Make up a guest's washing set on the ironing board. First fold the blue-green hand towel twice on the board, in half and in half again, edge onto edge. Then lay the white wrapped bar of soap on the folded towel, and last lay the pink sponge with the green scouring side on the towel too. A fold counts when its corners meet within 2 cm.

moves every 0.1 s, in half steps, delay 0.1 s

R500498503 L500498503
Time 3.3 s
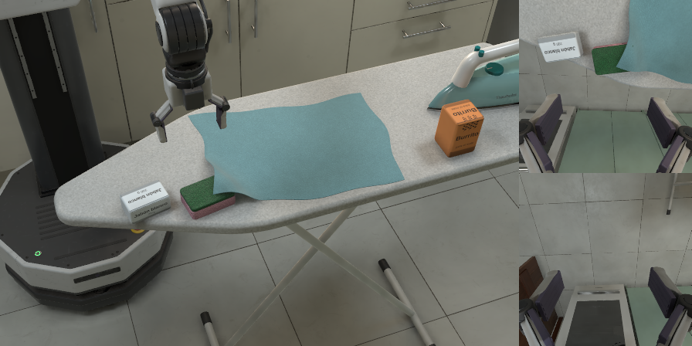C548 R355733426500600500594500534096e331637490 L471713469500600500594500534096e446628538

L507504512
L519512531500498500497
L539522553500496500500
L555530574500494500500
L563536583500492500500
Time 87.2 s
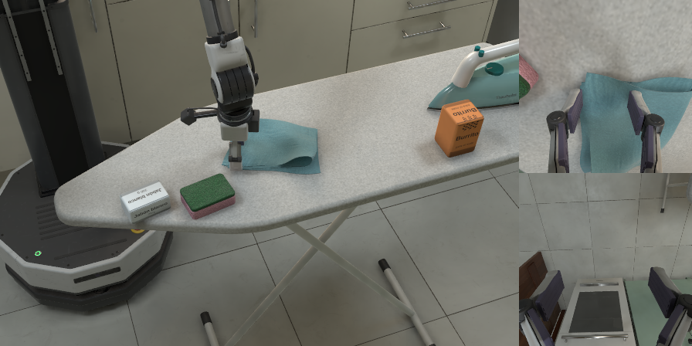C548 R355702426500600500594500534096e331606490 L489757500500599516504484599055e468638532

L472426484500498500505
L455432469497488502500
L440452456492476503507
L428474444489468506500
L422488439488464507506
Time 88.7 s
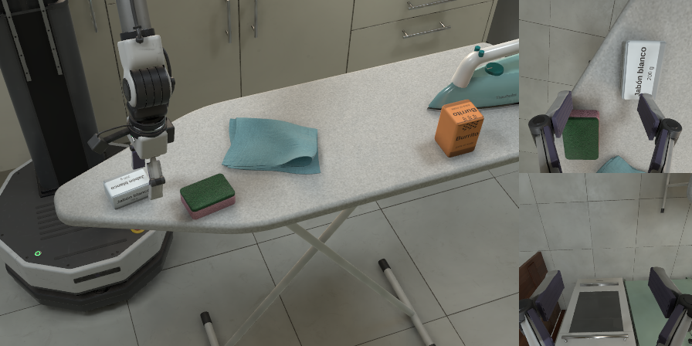C548 R355702426500600500594500534096e331606490 L447743466488599494451500587080e439630522

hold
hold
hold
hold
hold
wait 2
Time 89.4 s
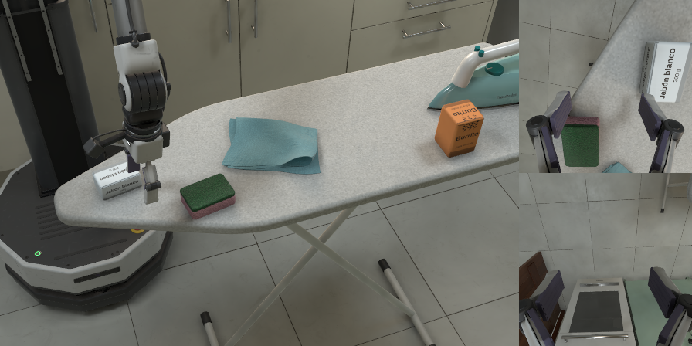C548 R355702426500600500594500534096e331606490 L446744465488599493451500587080e438631521

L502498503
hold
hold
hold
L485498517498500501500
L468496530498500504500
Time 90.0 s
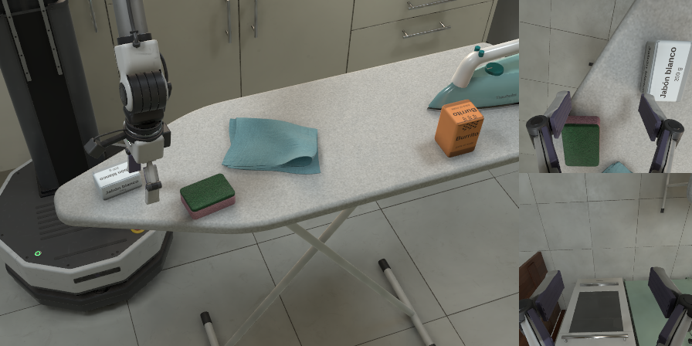C548 R355702426500600500594500534096e331606490 L446744465488599493451500587080e439631521

L453494544498500504500
L445492550497500505500
L444496554497500505500
L447502552496500508500
L461518538
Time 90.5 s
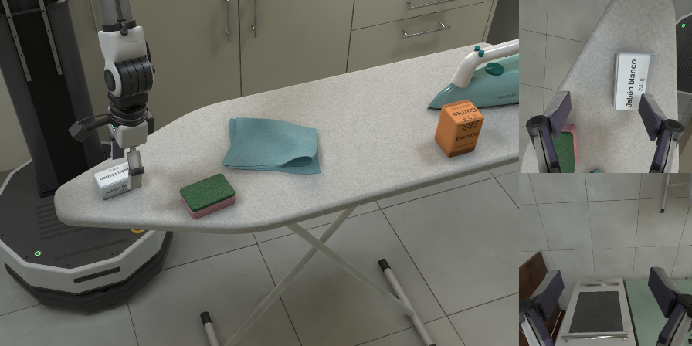C548 R355702426500600500594500534096e331606490 L435743475485598491451501587080e432623522

L477534523
L491548512
L498550507
L500544503
L500534503500498500469
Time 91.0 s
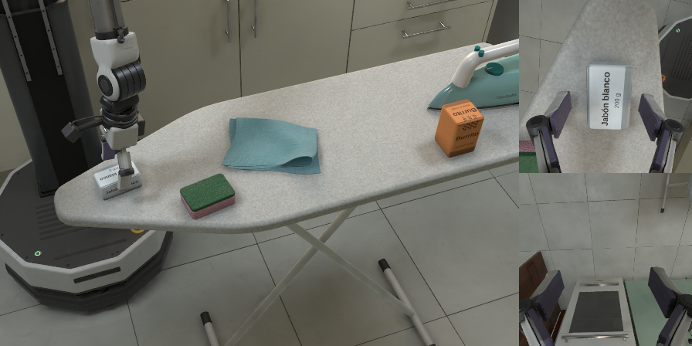C548 R355702426500600500594500534096e331606490 L430752480482598490451500587080e430628521

L500518503
hold
hold
hold
hold
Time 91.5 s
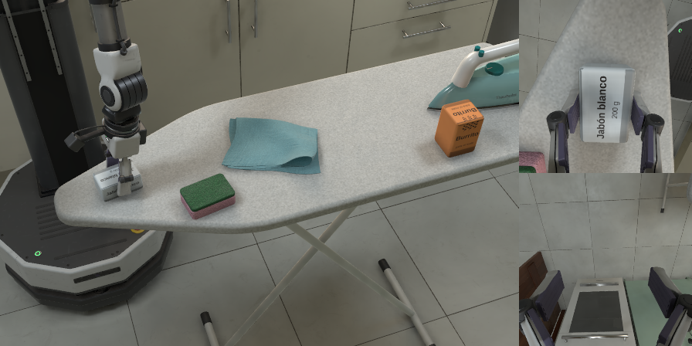C548 R355702426500600500594500534096e331606490 L430756480482598490451500587055e431632520

hold
L498496504498500501490
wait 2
L501498504
hold
L501486504
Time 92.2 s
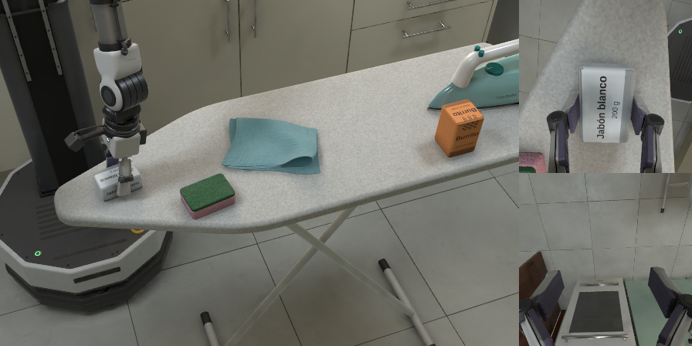C548 R355702426500600500594500534096e331606490 L430756480482598490451500587054e431632520

L498464504
L504438505
L515418509
L530422515500494500500
L546440520500480500500
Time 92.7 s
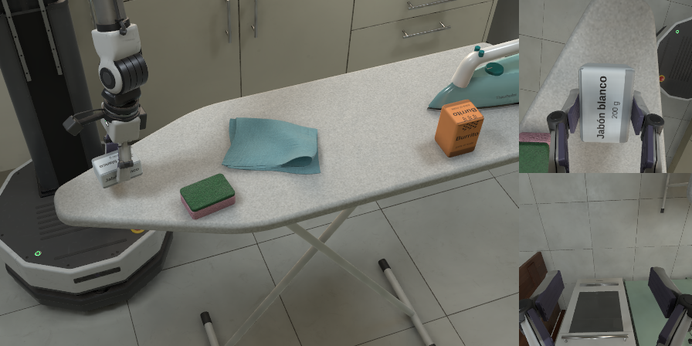C548 R355702426500600500594500534096e331606490 L432744480482598489450500587054e430623522

L563468525503468500500
L578484528500462500500
L586494529500460500500
L589498532500460500500
L590498534502460499500
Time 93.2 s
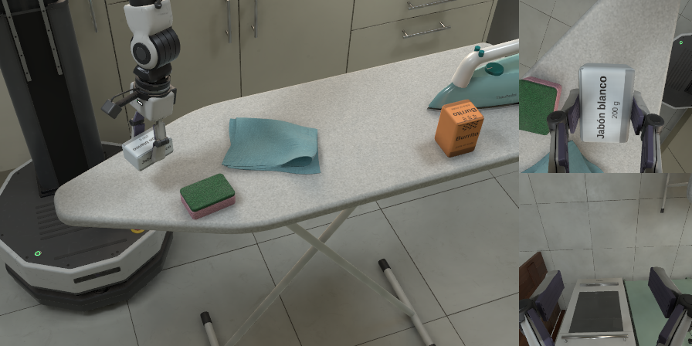C548 R355702426500600500594500534096e331606490 L449738486485598485428499570054e443614527

L588498535500462497500
L587498533500462497500
L589498532500460497500
L590498531502460499500
L590498531502460499500
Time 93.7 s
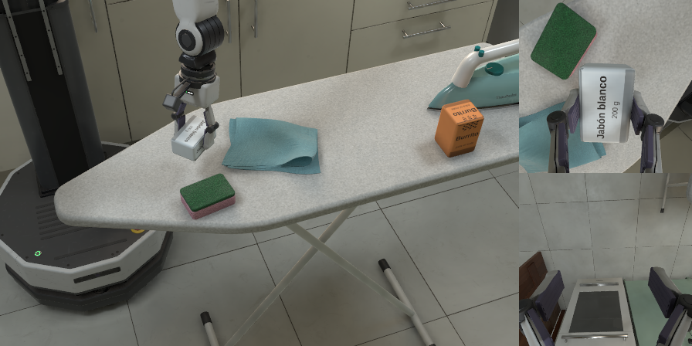C548 R355702426500600500594500534096e331606490 L471738493490598481410499543054e462614536

L589498532500462497500
L589498532500462497500
L590498531499464498500
L589500529499470498500
L589504532500478497500
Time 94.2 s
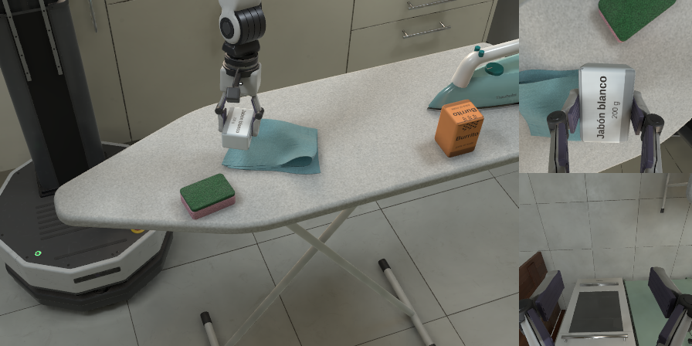C548 R355702426500600500594500534096e331606490 L493738501496598479401499513054e479615547

L587508531
L579508527
L563506522
L538504516
L517500509
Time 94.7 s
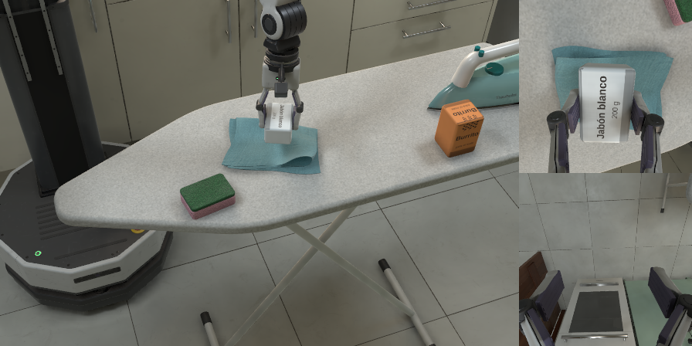C548 R355702426500600500594500534096e331606490 L512741507498598479400499506054e490621557

hold
hold
hold
hold
hold
L494494502
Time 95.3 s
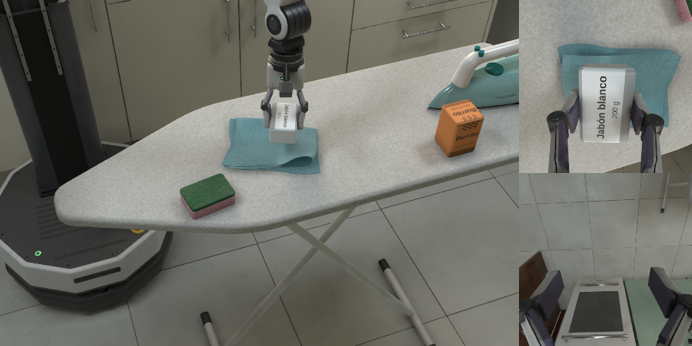C548 R355702426500600500594500534096e331606490 L513741507499598479400500506054e491622557

hold
hold
hold
hold
L508508501
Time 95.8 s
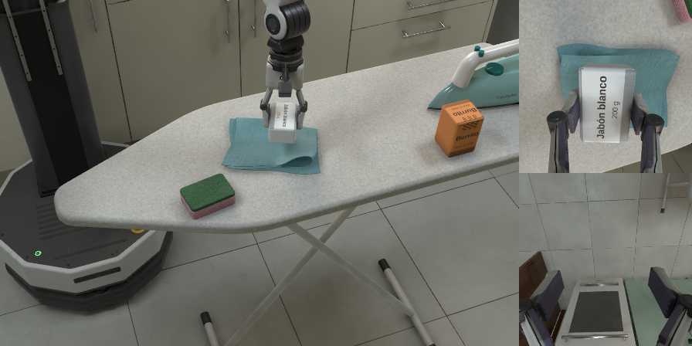C548 R355702426500600500594500534096e331606490 L513741507499598479400500506054e491622557

L520520502
L525528503
L524526501
L520526502
L515524503
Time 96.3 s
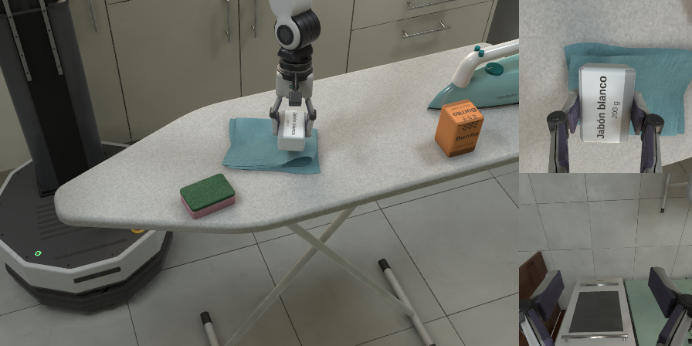C548 R355702426500600500594500534096e331606490 L518747507498598479400500506054e492628556

L510520503
L507518502
L504514502
L502514503
L501506502
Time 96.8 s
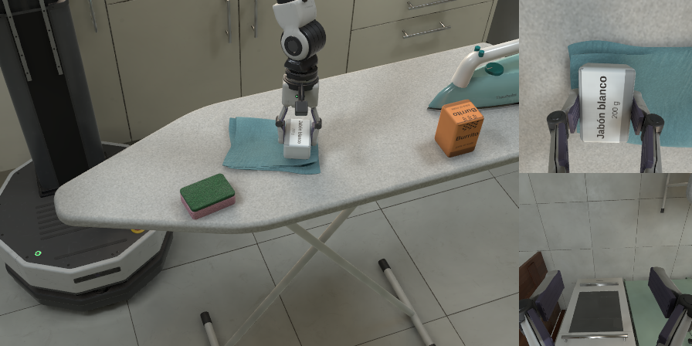C548 R355702426500600500594500534096e331606490 L521753507499598479400500506054e492634555

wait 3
L497496502
hold
L497500502
L497502502500500500517
L497502502
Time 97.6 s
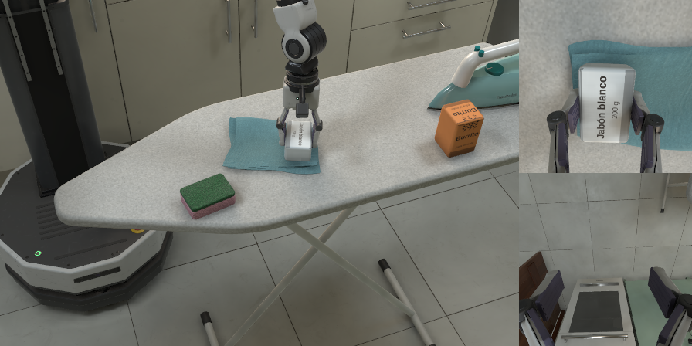C548 R355702426500600500594500534096e331606490 L521754507499598479400500506054e492636554

hold
hold
L498494501
L498486501
L498472501
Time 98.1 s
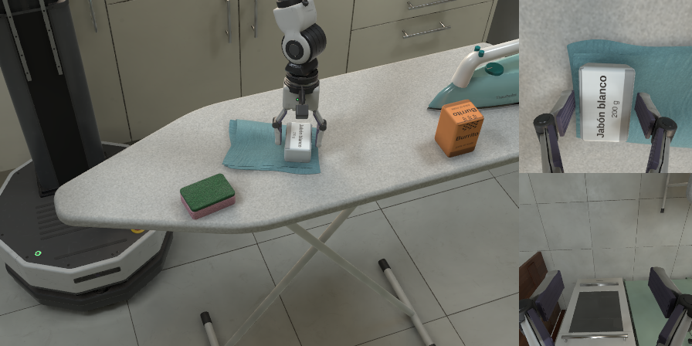C548 R355702426500600500594500534096e331606490 L521754507499598479400500506072e492636554

L497448502
L494430502500502500504
L484424500500508500500
L469434496500518500506
L448454492500528500500
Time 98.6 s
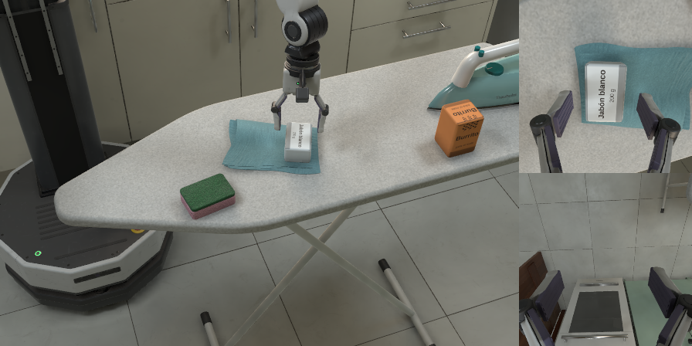C548 R355702426500600500594500534096e331606490 L521743507498598479400500508076e493626558

L441474490501530502500
L457488493501520502500
hold
hold
L500498503500500500500
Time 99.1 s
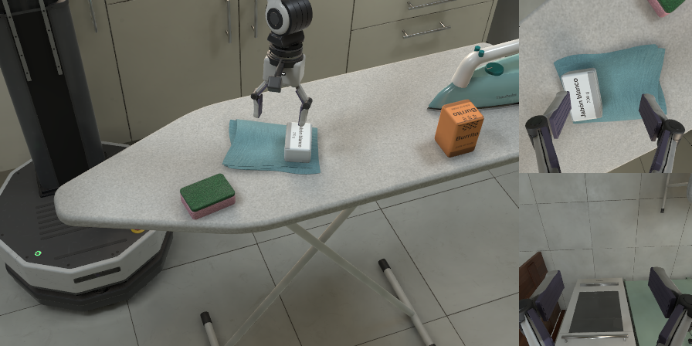C548 R355702426500600500594500534096e331606490 L511736505494598480403500526080e490619558

hold
L491498495502506499500
L479500486503514498500
L467502475505522496500
L458504466506530495500
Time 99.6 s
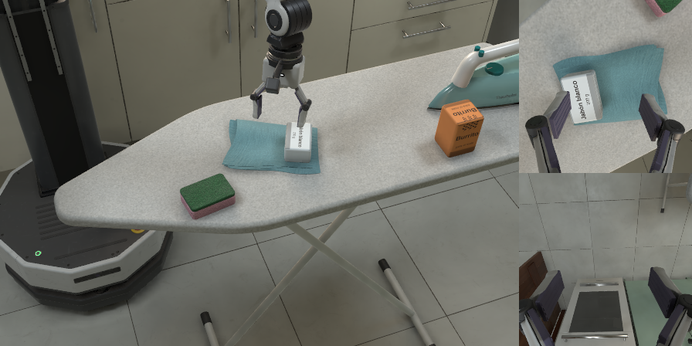C548 R355702427500600500594500534096e331606490 L510737504494598481404500530080e489620556

L454504460508534494500
L452502459507536492503
L452504459506536495503
L452504459506536495500
L454504460506536495500
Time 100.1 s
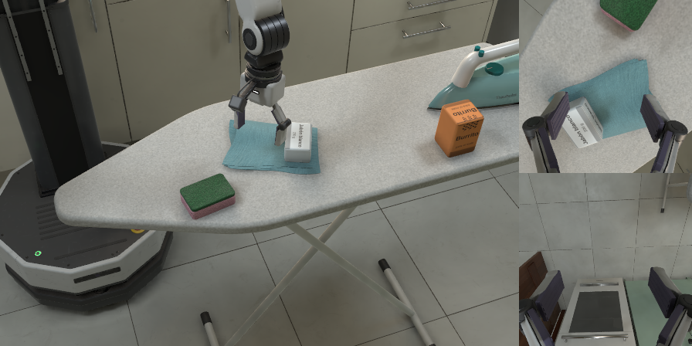C548 R355702426500600500594500534096e331606490 L500738494495599489416502555083e478622544

L454504460506536495500
L455504459505536493500
L454506460508536494500
L454506460508536494500
L456510461506534495500
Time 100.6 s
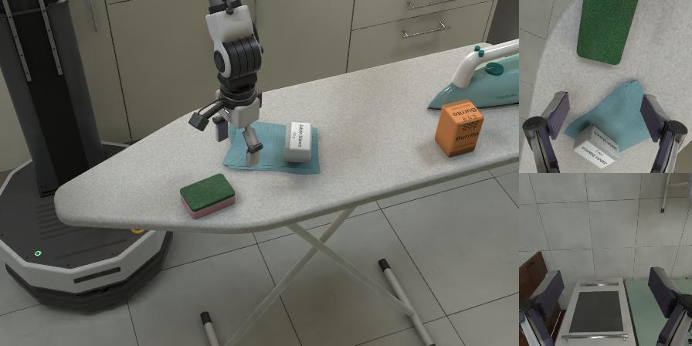C548 R355702426500600500594500534096e331606490 L489740484497600496437501578083e466626534

L458514462503526495500
L456520461502516499500
L459522464
L464522470
L476514483
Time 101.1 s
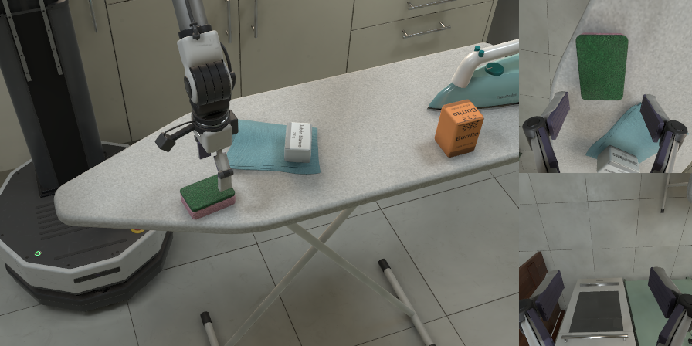C548 R355702426500600500594500534096e331605490 L478744473500600501453499588083e456635527

L489506493
hold
L500498503
hold
hold
hold
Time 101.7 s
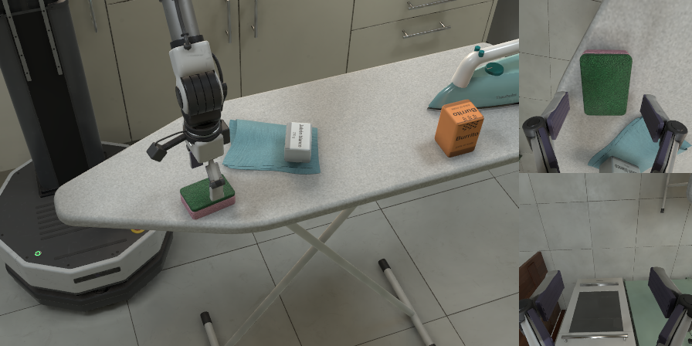C548 R355702426500600500594500534096e331605490 L476746471499600500453500588083e454638525

L500498503
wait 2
L500500503
L500512503
L500528503499498498500
L500538503
L498542504500496500500
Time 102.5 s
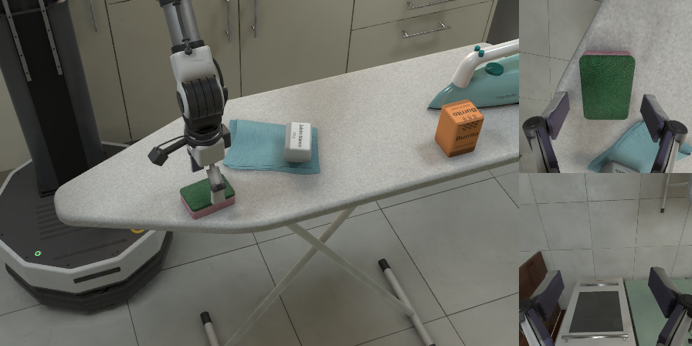C548 R355702426500600500594500534096e331605490 L476750471500600500452500588083e454640525

L498538501
L498532504500498500465
hold
hold
hold
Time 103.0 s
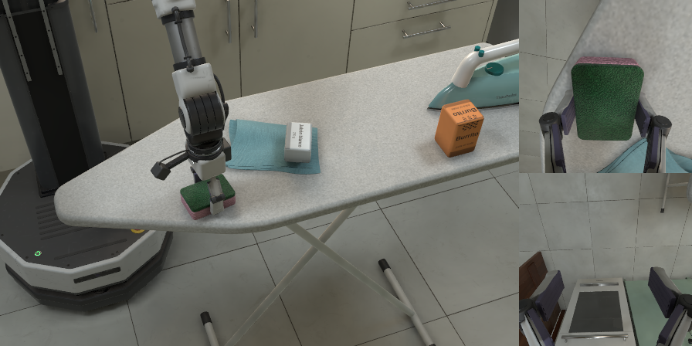C548 R355702426500600500594500534096e331605490 L476758471500600500451500587055e454649525

L498500504500500500497
hold
hold
hold
hold
L500478503
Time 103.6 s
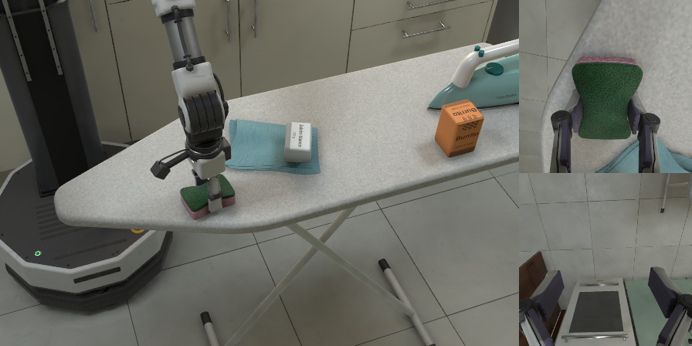C548 R355702426500600500594500534096e331606490 L476757471500600500451500587049e454648525

L499456506500498500500
L507442515500492500500
L509444528500484500500
L514458537500474500500
L516476540500466500500
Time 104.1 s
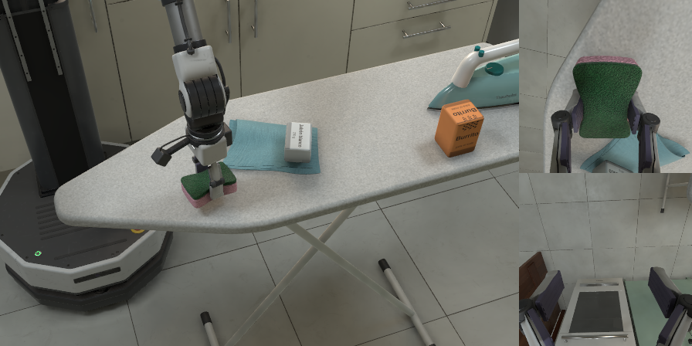C548 R355702426500600500594500534096e331605490 L477748473500600500446500584048e455638526

L520490545500462500500
L521496547502462499500
L523498548502462499500
L521498550500462500500
L521498550500460500500
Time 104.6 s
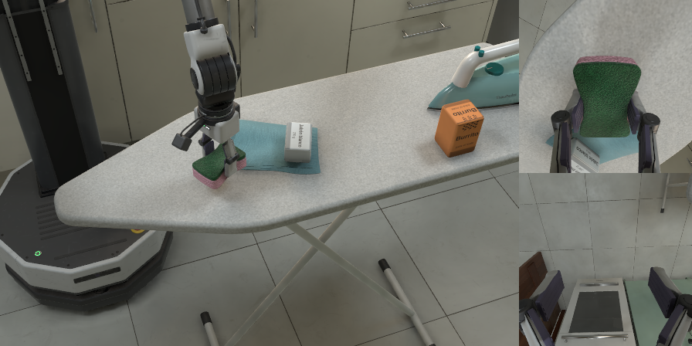C548 R355702426500600500594500534096e331606490 L482746483500600500423500564048e461630530

L521498550500462500500
L523498548500462500500
L521498550501462502500
L521500550503460500500
L521500550502462499500
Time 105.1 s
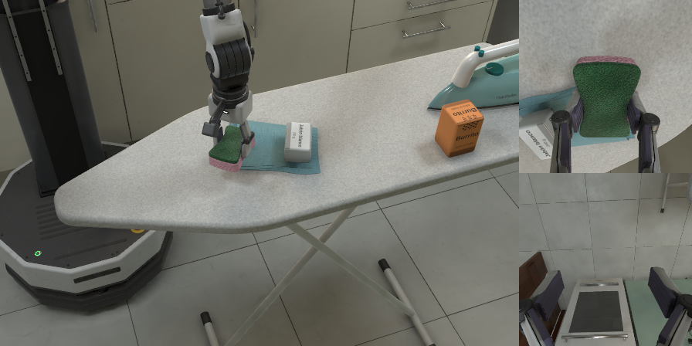C548 R355702426500600500594500534096e331606490 L488746495499600499407500536048e469625535

L522502551502466499500
L521506552500472500500
L521512550500484500500
L518514542
L511508527
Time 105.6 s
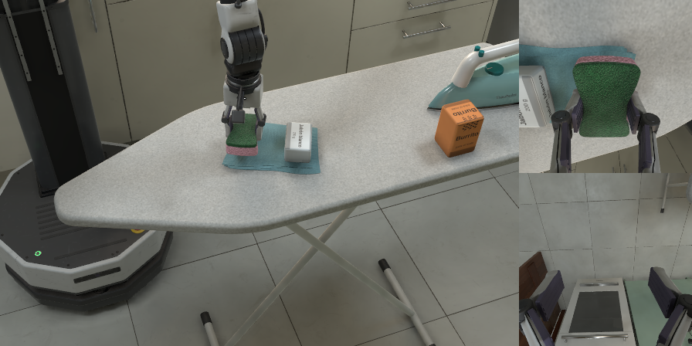C548 R355702426500600500594500534096e331606490 L493747507499600499401499511048e477623542

hold
hold
hold
hold
L497506502
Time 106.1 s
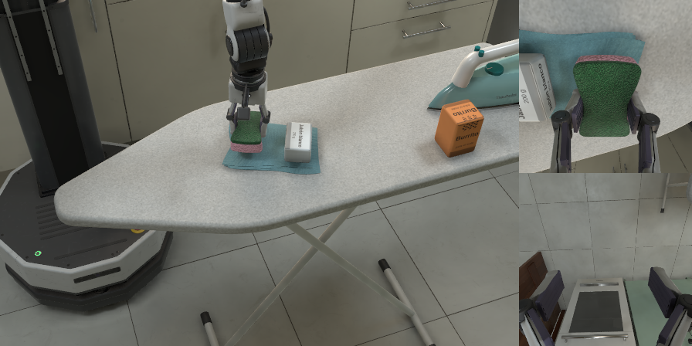C548 R355702426500600500594500534096e331606490 L495749510499600500401499511048e479624544

L500516503
L500522503
L498520501
L497518502
L497516502
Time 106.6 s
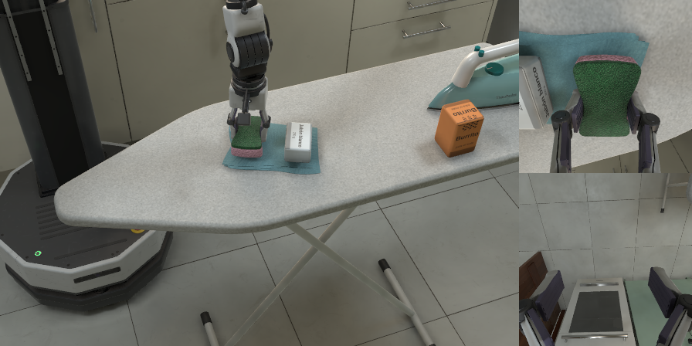C548 R355702426500600500594500534096e331606490 L495752510499600500401499511048e479627542

L498510501500498500500
L500504500499496498500
L503500498499494498500
L505498496500492500500
L502498496
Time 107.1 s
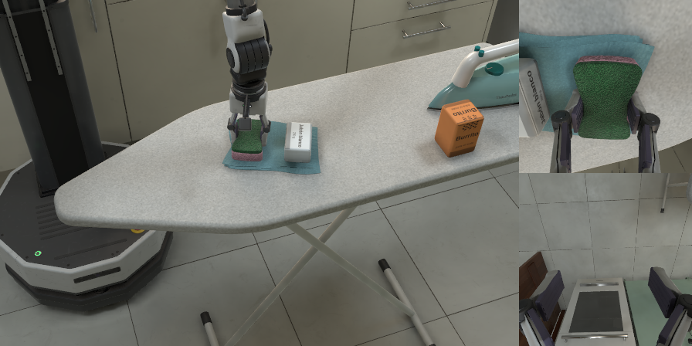C548 R355702426500600500594500534096e331606490 L495755510500600500400500508048e479630542

hold
hold
hold
L502498499499498498500
L503498498499494498500
L505498496500492500500
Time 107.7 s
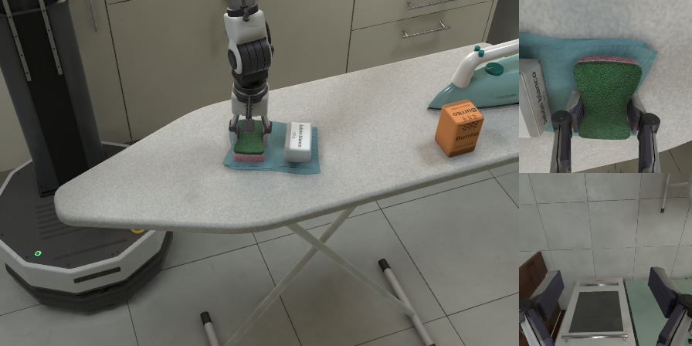C548 R355702426500600500594500534096e331606490 L496755509500600500400500505048e479630541

L505498496500492500500
L503498498
hold
L498498501
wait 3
L498496501500500500514
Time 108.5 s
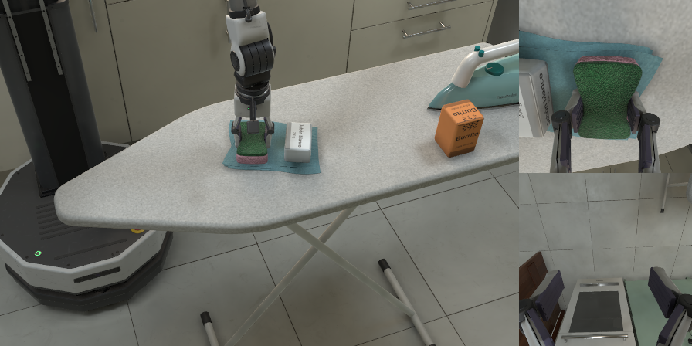C548 R355702426500600500594500534096e331606490 L497755508500600500400500501048e479631541

L498496501500500500526
hold
L498496504
L498488504
L497474502
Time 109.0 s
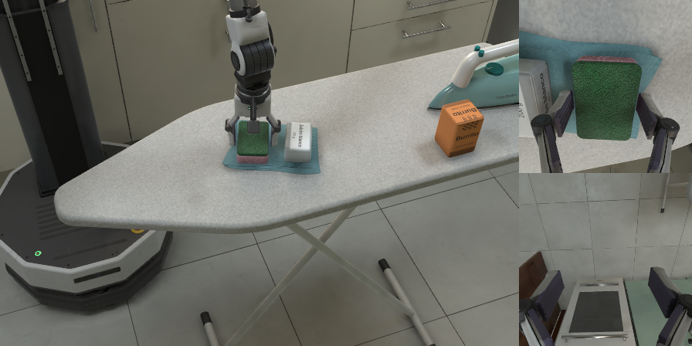C548 R355702426500600500594500534096e331606490 L497755508499600500400499501075e479631541

L497452502
L499438498500498500496
L500450484500488500500
L501474469502476499496
L503490455502468499500
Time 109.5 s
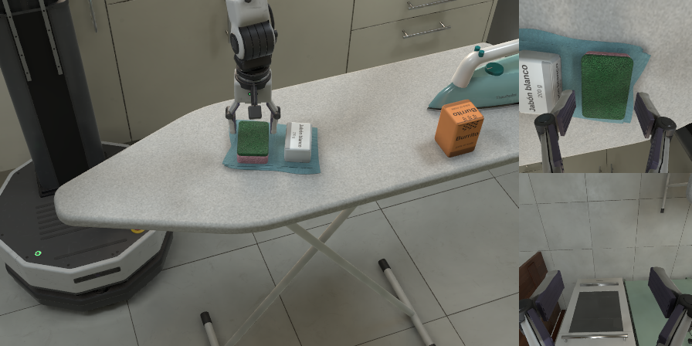C548 R355702427500600500594500534096e331606490 L497744506499600500400499496068e479623544

L502494450500466500500
L501496459500472500500
L499496473500482500500
L499494488499490498500
L499496498497496500497
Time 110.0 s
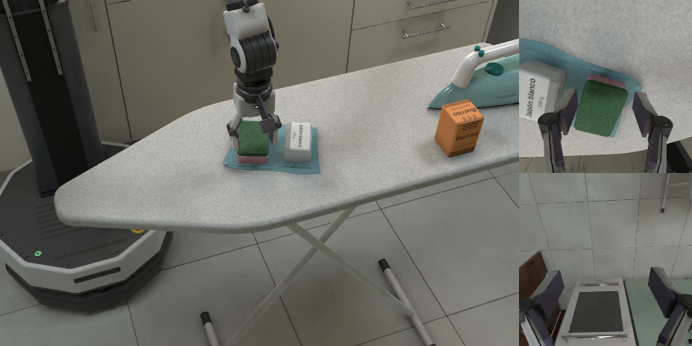C548 R355702426500600500594500534096e331606490 L498744496500600501403500474066e474626539

hold
hold
hold
hold
hold
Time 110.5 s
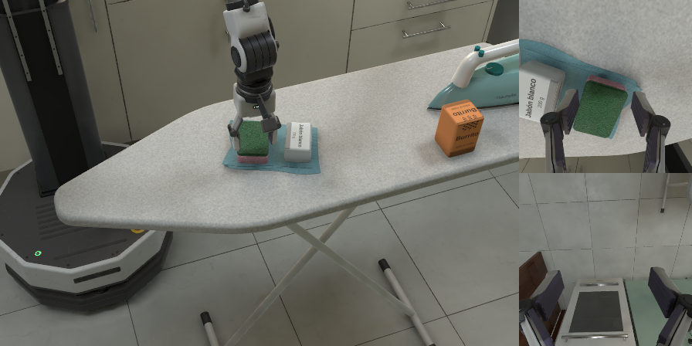C548 R355702426500600500594500534096e331606490 L498743495500600500404499473063e474626539

hold
L498502501496504498503
L499506496492508496507
L501514492485512494500
L501520489481514492500
L499528493485510494500
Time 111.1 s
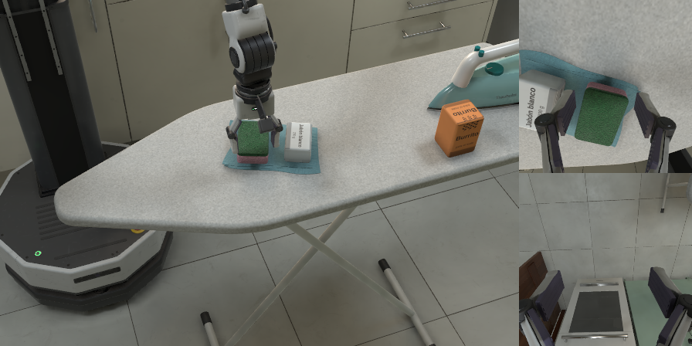C548 R355702426500600500594500534096e331606490 L499746494502600493402501479070e475627539

L498532497489506496500
L499536498
L497538500
L498534501500500500500
L497528502
